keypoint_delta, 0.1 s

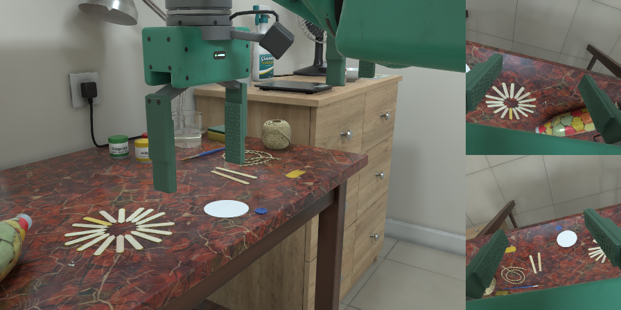R 165 55 612, 0 100 0, -59 0 -81, 104. L -32 134 441, 0 100 0, -59 0 -81, 104. Camera 289, 0 27 96, 100 1 0

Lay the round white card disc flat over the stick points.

hold
